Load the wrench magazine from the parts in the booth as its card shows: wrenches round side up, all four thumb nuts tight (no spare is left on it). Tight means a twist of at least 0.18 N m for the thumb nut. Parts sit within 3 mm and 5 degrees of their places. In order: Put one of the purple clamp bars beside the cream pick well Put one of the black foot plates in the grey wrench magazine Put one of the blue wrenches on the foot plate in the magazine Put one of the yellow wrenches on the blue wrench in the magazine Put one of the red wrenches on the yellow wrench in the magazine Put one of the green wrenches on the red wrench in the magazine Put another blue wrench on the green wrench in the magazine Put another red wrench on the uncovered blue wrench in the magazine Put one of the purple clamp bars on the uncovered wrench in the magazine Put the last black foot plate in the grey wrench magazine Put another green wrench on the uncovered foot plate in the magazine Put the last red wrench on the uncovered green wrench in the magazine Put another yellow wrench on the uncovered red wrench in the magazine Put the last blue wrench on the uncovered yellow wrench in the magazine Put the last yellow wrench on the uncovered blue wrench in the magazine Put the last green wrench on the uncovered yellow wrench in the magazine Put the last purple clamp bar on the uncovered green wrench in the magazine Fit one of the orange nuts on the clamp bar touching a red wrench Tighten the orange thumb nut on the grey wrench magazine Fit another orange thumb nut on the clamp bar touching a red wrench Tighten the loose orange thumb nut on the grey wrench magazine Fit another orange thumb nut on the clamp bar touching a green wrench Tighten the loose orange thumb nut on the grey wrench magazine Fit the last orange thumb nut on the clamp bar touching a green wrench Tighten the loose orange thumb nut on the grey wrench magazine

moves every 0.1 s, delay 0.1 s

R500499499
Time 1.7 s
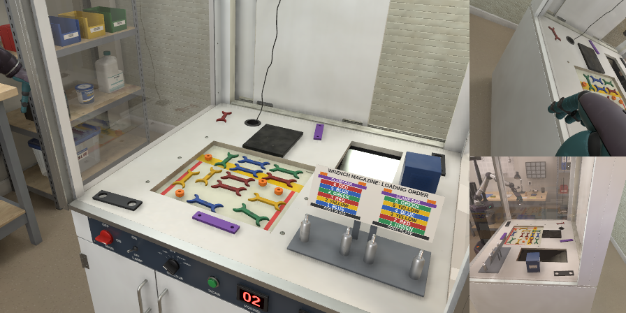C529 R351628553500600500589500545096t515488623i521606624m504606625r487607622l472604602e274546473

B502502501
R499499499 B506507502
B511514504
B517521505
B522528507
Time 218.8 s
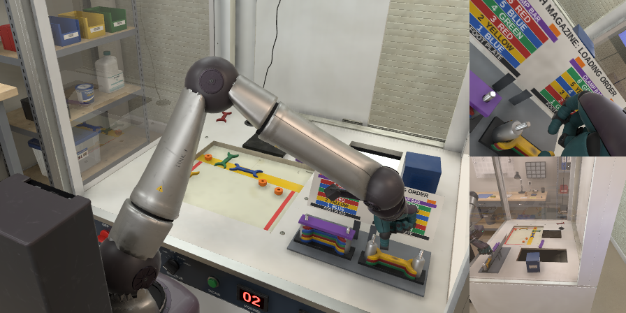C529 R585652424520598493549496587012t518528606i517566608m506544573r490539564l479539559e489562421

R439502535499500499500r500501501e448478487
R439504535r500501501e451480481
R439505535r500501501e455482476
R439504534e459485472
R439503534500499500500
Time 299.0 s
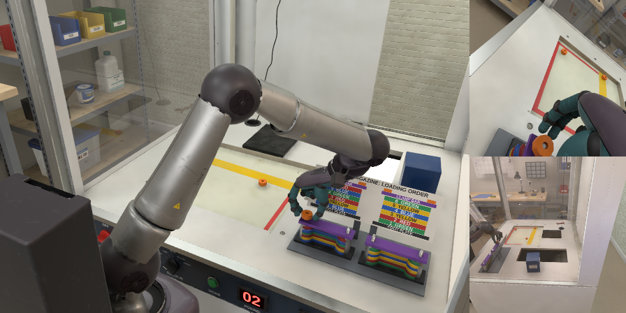C529 R546653448500600500417500555027t515526624i524568625m507568625r490540566l479539560e499562407

R499499500500507500500t500499500i500497501m500496500
R499499500500525499500t500499500
R499499500500546499500t500501500i500499500m499500500
R499499499500561500500t501516496i499495498m499494498r500500498l500500499
R499499499500568500500t503532488i498487495m499487494r500500497l501500497
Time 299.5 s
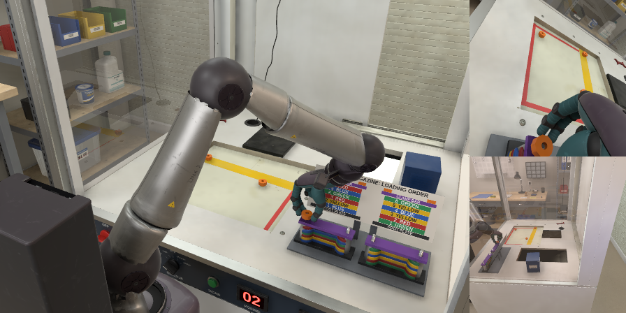C529 R546653449500600500441500581023t515526624i524564625m506564625r490540566l479539560e495559405

R499499499500569500500t506539482i497482493m499483492
R499499500501569499500t506536484i497484494r500500497l501501497
R498498500501563499500t507534486m500486494r500500497
R498498500501556499500t506531488i498486496m501488495r500500497l500500498
R499499500500549500500t506527490i499489497m501490496r500500497l500500498
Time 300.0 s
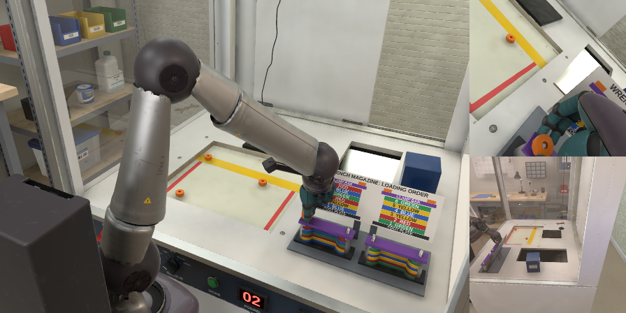C529 R547654448500600500536501593017t513530624i523563624m506561624r490540562l479540556e476550398

R499499501500541500500t505521493i499491498m500492497l500500498
R499499501500534499500t505515496i499494498m499494498r500501497l500501498
R498499501500530499500t505511497i499496498m499496498l500501498
R499500501500529499500t504508498i499497499m500497499r500501498l500501498
R499500502500529500500t504506499m500498499r500501499
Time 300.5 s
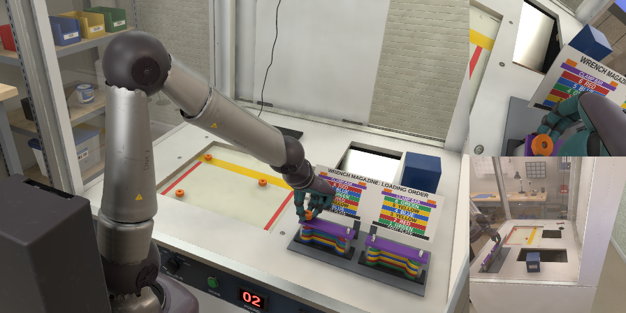C529 R546653448499600500581501559019t514530624i524564625m506562625r490541558l478541552e465548398

R499500502500530500500t504511497i499494498m500495498
R499500502500531500500t504519494i498491497m500492496r499502499e474508537
R499500502499532499500t505521493i498490497m500491496
R500500501499535499500t505523492i498489497m500490496l500501500
R500499501499545499500t506525491i499488496m499489496e463531567
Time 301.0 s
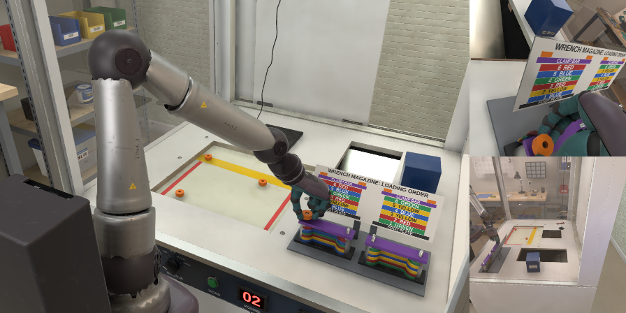C529 R546654448499600501599501517018t514530624i523564625m506562624r490543556l478541551e455550411

R500499501499557499500
R500498502499565499500m500490496
R500499502499569499500t505524492i498489497
R500499502499570499500t505522492i498490497m500492496
R501499501499570500500t505520494i498491498m500492497
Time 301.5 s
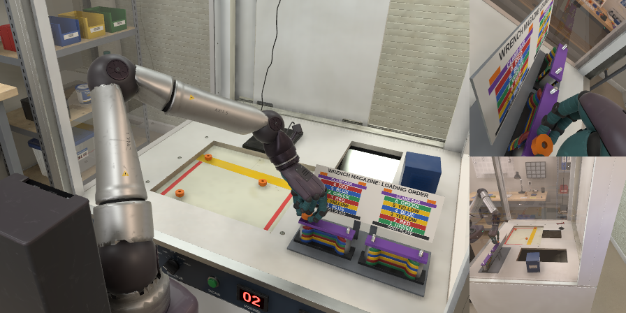C529 R546653448500600501576501435018t514530624i524563625m506562624r490543556l478542551e442568442

R501500501499570500500t505517495i498492498m500493498
R501500501500569501500t505516496i499493498m500494498
R501500500500569501500t505513496i499494498
R501499500500566501500t505511497i499495498m500495498
R501499499500547501500t504509497
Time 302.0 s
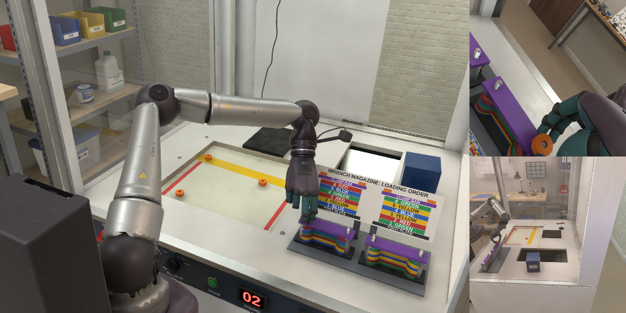C529 R546654449501600500482500402019t515530624i524565625m506563625r490543556l478542551e459588460

R501499499t503511497i499493498m500494498
R501499499500508501500t504516495i499490497m499492496
Rt504520494i499489497m499490496
Ri498489497
Rt504521493i498488497m500490496
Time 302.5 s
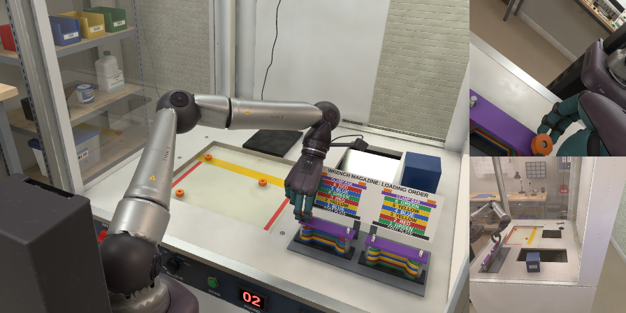C529 R546654449500600500453500412018t515530624i524565625m505562625r490543556l478542551e470593461

Rt502511497i499494498m500495498
R501499498500498500500t500499500i501500500m500500499
R501500498500486500500t500498500i500502500m500502500
R501500498500464500500t500496500i500504500m500504500
R500499499500444500500t501497500i500504500m500504500
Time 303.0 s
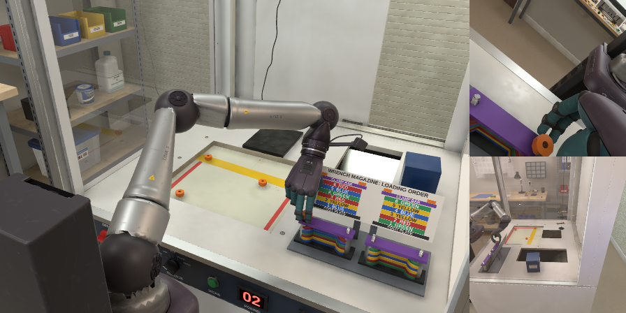C529 R547654448500600500467500406024t514527624i524567625m505565625r490543556l478542551e466591460

R499499499500434500500i500502500
R499499499500431500500t500498500m500502500r500500501l500500501
R500499499499430500500m500502500r500498503l501498503
R500499499499429499500r500499503l501497504
R500500499499429499500i500501500m501501500r500498506l500499504
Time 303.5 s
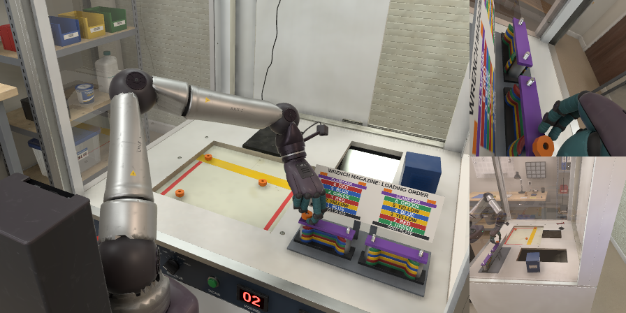C529 R547653448499600501554501416029t515525624i524569625m505569625r490542558l478541553e448579453

R499501500500429499500m501501501l500500503
R499501500500430500500r500500503l500500503
R499500500500437499500r500500502
R499499499500449499500r500500502
R499498500501460498500l501500501
